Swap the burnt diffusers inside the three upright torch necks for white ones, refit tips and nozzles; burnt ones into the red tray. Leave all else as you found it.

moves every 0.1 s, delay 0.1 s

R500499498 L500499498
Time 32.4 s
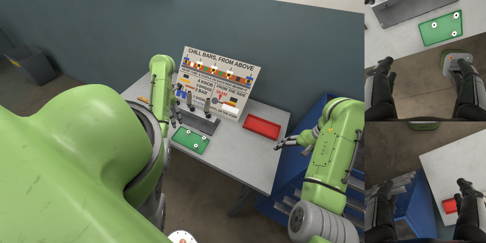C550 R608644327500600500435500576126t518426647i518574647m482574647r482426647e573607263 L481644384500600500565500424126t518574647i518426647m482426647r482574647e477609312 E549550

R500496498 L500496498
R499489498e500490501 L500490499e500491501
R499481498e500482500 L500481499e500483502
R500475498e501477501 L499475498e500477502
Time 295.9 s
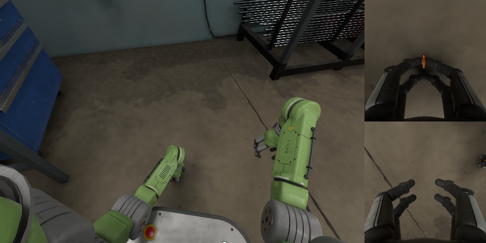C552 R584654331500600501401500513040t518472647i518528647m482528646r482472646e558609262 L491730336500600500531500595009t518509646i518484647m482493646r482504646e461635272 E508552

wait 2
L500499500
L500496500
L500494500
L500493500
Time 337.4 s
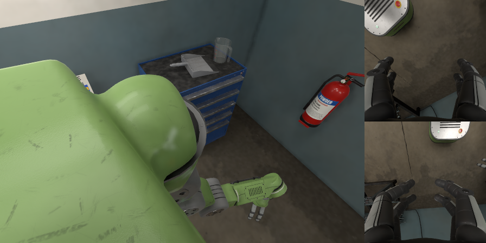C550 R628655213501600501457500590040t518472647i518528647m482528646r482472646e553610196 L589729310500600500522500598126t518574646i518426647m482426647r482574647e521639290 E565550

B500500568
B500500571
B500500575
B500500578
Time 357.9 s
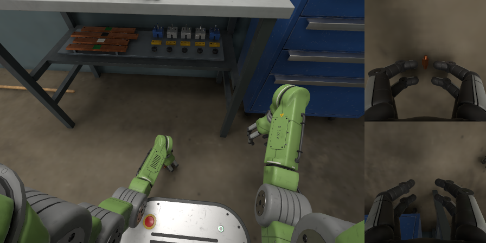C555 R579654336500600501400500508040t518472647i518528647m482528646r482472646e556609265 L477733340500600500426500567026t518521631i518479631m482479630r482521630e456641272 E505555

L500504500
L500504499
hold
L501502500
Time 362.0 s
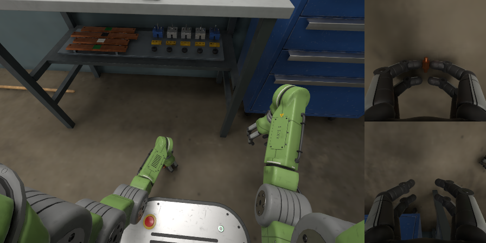C555 R579654336500600501400500508040t518472647i518528647m482528646r482472646e556609265 L477736341500600500426500567013t518515631i518486630m482488631r482513631e457640274 E505555

Lt500501500i500499500m500505500r500495500
Li500499500m500505500r500495500
Lt500498499i500503499m500501499r500499499
Lt500496499i500505498m500502498r500497498
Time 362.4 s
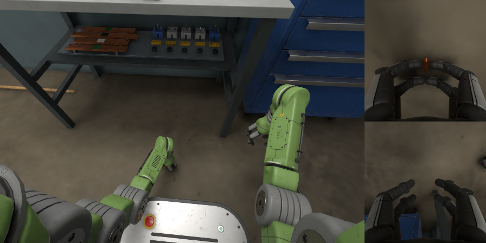C555 R579654336500600501400500508040t518472647i518528647m482528646r482472646e556609265 L477736341500600500426500567012t518515631i518487631m482493631r482507631e457640274 E505555

Lm500503498
Lt500496499i500506498m500503498r500497498
L499498499
L499496499
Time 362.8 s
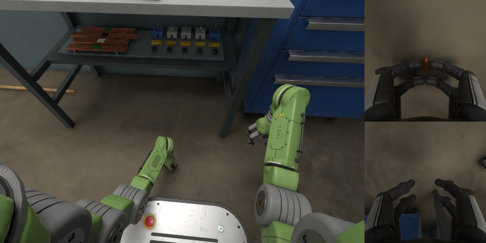C555 R579654336500600501400500508040t518472647i518528647m482528646r482472646e556609265 L477736341500600500426500567010t518514631i518488630m482494630r482507630e457640274 E505555

L500493500
L500491500
L501490500
L500492500
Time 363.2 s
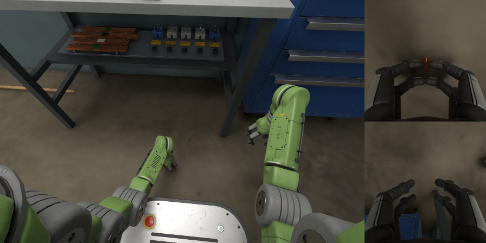C555 R579654336500600501400500508040t518472647i518528647m482528646r482472646e556609265 L477734340500600500426500567010t518514631i518488631m482494630r482506630e457641272 E505555

hold
hold
hold
hold
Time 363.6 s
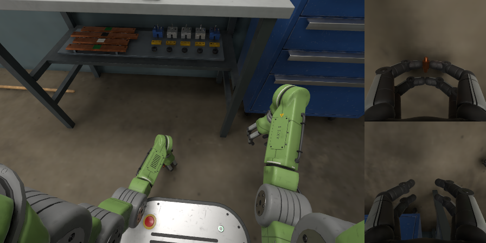C555 R579654336500600501400500508040t518472647i518528647m482528646r482472646e556609265 L477732340500600500425500567010t518514631i518488631m482494630r482506630e456641271 E505555

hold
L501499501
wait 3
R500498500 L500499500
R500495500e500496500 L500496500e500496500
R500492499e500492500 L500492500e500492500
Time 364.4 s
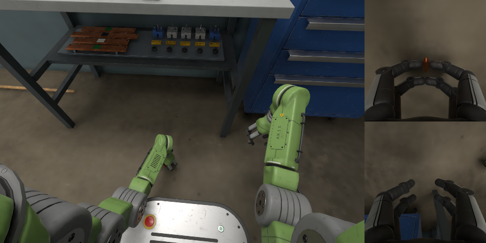C555 R579654336500600501400500508040t518472647i518528647m482528646r482472646e556609265 L477732340500600500425500567010t518514631i518488631m482494630r482506630e456641272 E505555

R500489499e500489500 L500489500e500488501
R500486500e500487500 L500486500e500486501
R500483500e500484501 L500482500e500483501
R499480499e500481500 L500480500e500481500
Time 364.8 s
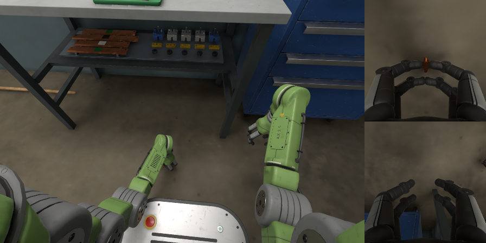C555 R579654336500600501400500508040t518472647i518528647m482528646r482472646e556609265 L477732340500600500425500567010t518514631i518488631m482494630r482506630e456641272 E505555

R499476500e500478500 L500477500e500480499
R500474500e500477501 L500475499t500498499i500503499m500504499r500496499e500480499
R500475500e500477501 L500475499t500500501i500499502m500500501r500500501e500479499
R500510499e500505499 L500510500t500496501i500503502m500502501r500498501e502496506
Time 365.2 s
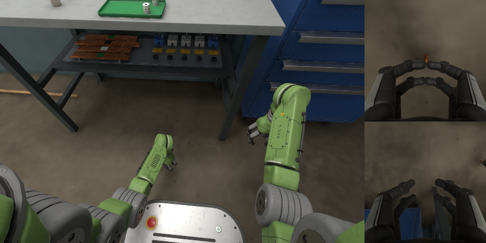C555 R579653336500600501400500508040t518472647i518528647m482528646r482472646e556608265 L477730340500600500425500567001t518510629i518493629m482494630r482506630e456641271 E505555

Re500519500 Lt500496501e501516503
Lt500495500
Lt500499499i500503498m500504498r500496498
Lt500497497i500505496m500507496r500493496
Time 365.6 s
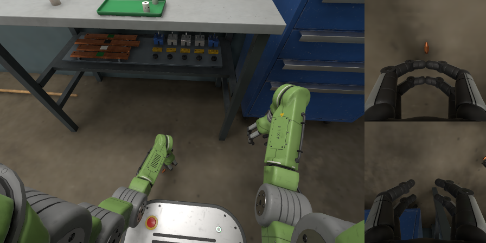C555 R579653336500600501400500508040t518472647i518528647m482528646r482472646e556608265 L477731340500600500425500567000t518507631i518494632m482493632r482507632e456641271 E505555

Lt500497498
Lt500501502i500502501m500503500r500497500
Lt500515512i500485513m500486512r500514512
Lt500536519i500458520m500458519r500542519
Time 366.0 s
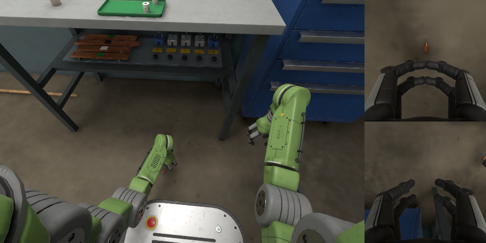C555 R579654336500600501400500508040t518472647i518528647m482528646r482472646e556609265 L477731340500600500425500567000t518507631i518494631m482494632r482506632e456641272 E505555

Lt500558513i500440514m500439513r500560513
Lt500549503i500452503r500548503
Lm500474497
Lt500511497i500486496m500487496r500513496
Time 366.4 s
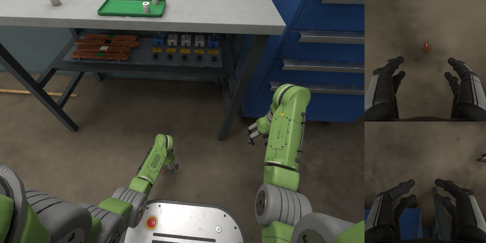C555 R579654336500600501400500508040t518472647i518528647m482528646r482472646e556609265 L477731341500600500426500567108t518563649i518440650m482439650r482561650e456641272 E505555

Lt500504499m500493498r500508498
Lr500505499
Lt500501500
Lt500499500i500501500r500499500
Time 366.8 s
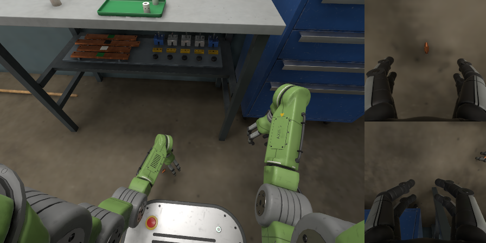C555 R579654336500600501400500508040t518472647i518528647m482528646r482472646e556609265 L477731341500600500426500567126t518574646i518426647m482426647r482574646e456641272 E505555

L500500500500499500500i500501500
L499500500500498500500t500498500i500502500m500502500r500498500
L499500499500496500500t500496501i500505502m500505502r500495502
L499500499500493500500t500499500i500501500m500501500r500499500
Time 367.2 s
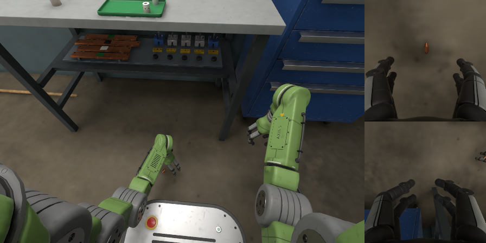C555 R579654336500600501400500508040t518472647i518528647m482528646r482472646e556609265 L477732340500600500424500565126t518572647i518428647m482428647r482572647e456641272 E505555

L498500499501491500500t500499500i500501500m500501500r500499500
L497501500501489500500t500497501i500505501m500505501r500494501
L497502499500486500500t500497500i500502500m500502500r500497500
L497502499500483500500t500496499i500503499m500504499r500497499
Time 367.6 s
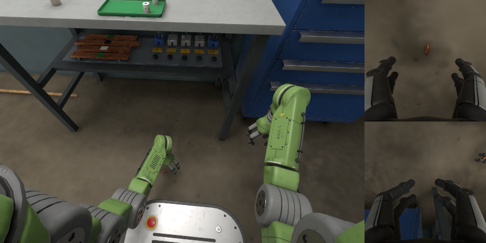C555 R579654336500600501400500508040t518472647i518528647m482528646r482472646e556609265 L476732340500600501415500553122t518569647i518432648m482431648r482568648e456641271 E505555

L496502499500482500500t500497499i500502499m500502499r500498499
L496502499500482500500t500496500i500504499m500503499r500497499
L496502498500481500500t500497500i500504500m500504500r500496500
L496502498500481500500t500495500i500505500m500505500r500494500
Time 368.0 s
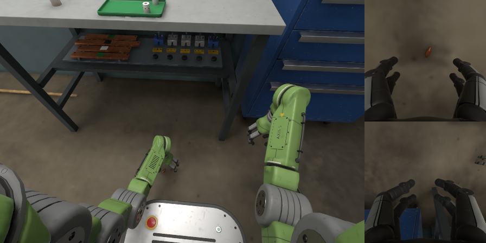C555 R579654336500600501400500508040t518472647i518528647m482528646r482472646e556609265 L475733340500600500404500527113t518565647i518436647m482435647r482564647e456641271 E505555

L496503498500481500500t500491500i500505500m500509500r500495500
L496503498500481500500t500491500i500506500m500505500r500494500
L496503499500482500500t500492500i500510500m500508500r500495500
L496502499500482500500t500494500i500506500r500494500
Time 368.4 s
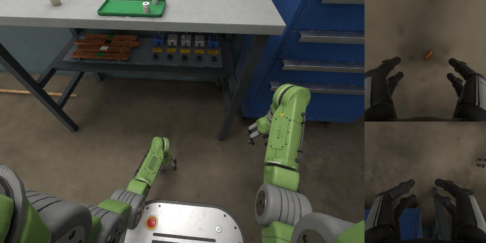C555 R579654336500600501400500508040t518472647i518528647m482528646r482472646e556609265 L473735339500600500400500498096t518555647i518443647m482443647r482557647e455642270 E505555

L496502499500481500500t500495500i500505500m500509500r500495500
L496502498500481500500t500495500i500506500m500505500r500494500
L496502498500481500500t500494500i500505500m500504500r500495500
L496503499500481500500t500494500i500506500m500506500r500494500
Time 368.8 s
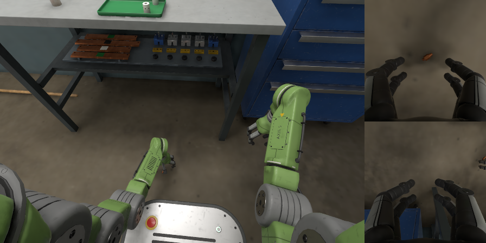C555 R579654336500600501400500508040t518472647i518528647m482528646r482472646e556609265 L471736339500600500405500470081t518548647i518451647m482451647r482551647e455642270 E505555

L496503499500481500500t500494500i500505500m500510500r500490500
L496503499501482500500t500494500i500506500m500505500r500494500
L496503499501482500500t500494500i500505500m500505500r500495500
L497502498500482500500i500506500m500505500r500495500
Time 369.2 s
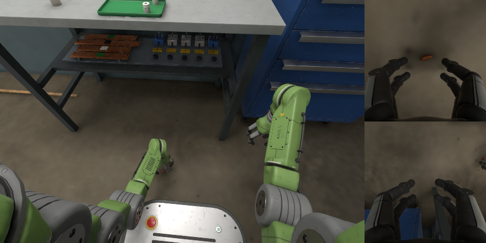C555 R579654336500600501400500508040t518472647i518528647m482528646r482472646e556609265 L469737338500600500417500444067t518540647i518457647m482458647r482542646e454642270 E505555

L497501498500484500500t500495500i500505500r500495500
L497501499500487500500t500495500i500505500m500505500r500495500
L498501499500489500500t500495500i500505500m500505500r500495500
L498501499500491500500t500496500i500505500m500505500r500495500
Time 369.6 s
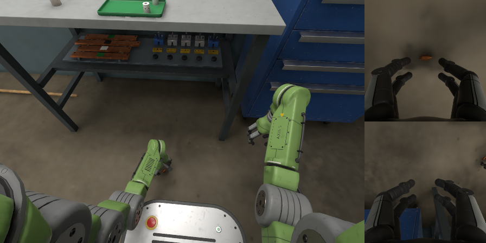C555 R579654336500600501400500508040t518472647i518528647m482528646r482472646e556609265 L468738338500600500432500427055t518534647i518463647m482464647r482537647e454642270 E505555

L499501499500494500500t500498500i500505500m500504500r500495500
L499500500500497500500t500497499i500504499m500505499r500496499
Lt500499500i500501500m500502500r500499500
Lt500501500i500501500r500499500
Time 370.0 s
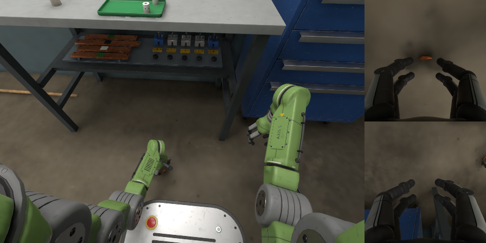C555 R579654336500600501400500508040t518472647i518528647m482528646r482472646e556609265 L467739337500600500438499422046t518530646i518468646m482469647r482532646e454642270 E505555

Lt500501500
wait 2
L500500500
L500501500
L500503500500499500500
L500504500
